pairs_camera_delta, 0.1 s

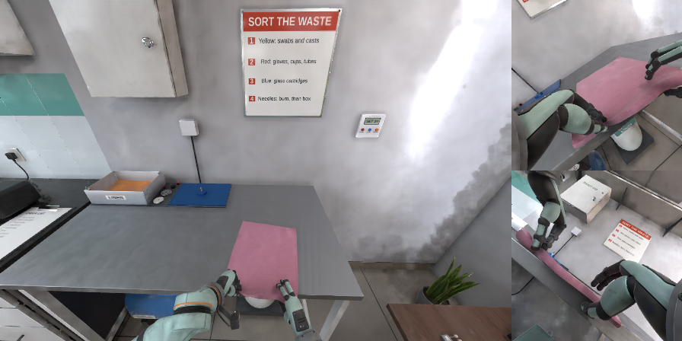R 76 380 524, -30 15 94, -6 -99 14, 31, tips 13 18 104, 18 60 105, 3 64 105. L -56 368 524, 30 77 56, -10 61 -79, 0, tips 12 -33 106, 19 -45 106, 3 -46 106. Base. Head 1 27. Camera 599, 0 -87 -50

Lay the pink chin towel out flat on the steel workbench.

R: position x=+0 y=-4 z=-6 rotation rx=+0.4 ry=+0.0 rz=+0.0 grip=-9 thumb thumb_x=+0 thumb_y=+4 thumb_z=+0 index index_x=+0 index_y=-4 index_z=+0 middle middle_x=+0 middle_y=-10 middle_z=+0 | L: position x=+0 y=+0 z=-1 thumb thumb_x=+3 thumb_y=-23 thumb_z=-9 index index_x=-2 index_y=+15 index_z=-6 middle middle_x=+0 middle_y=+7 middle_z=-3 | base forward=+0 left=+0 turn_left=+0.0 | head pan=+0.1 tilt=+0.1
